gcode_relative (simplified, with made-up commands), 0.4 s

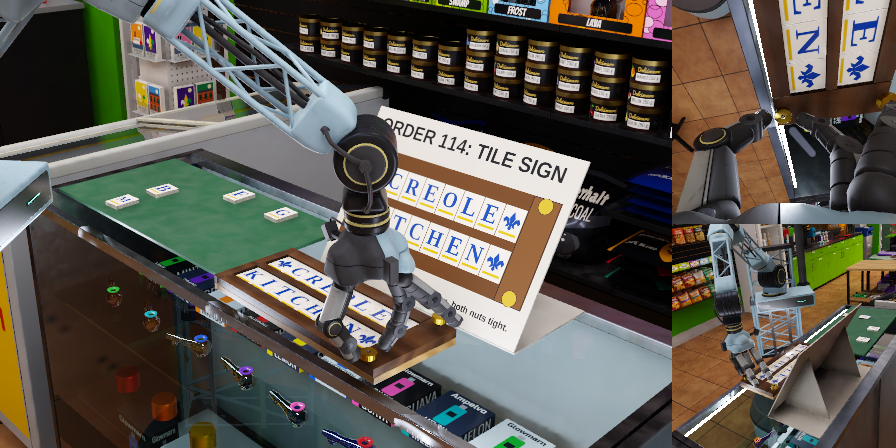R 780 -179 54, 4 3 -100, 82 57 4, 31, tips 0 -28 175, 30 124 157, 0 26 177, -30 124 157. Camera 817 -1238 678, -7 92 -39, 100 8 1

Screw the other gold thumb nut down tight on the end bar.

G91 G1 X9.6 Y9.5 Z19.6 A-0.1 B0.1 C-5.4 S31.4
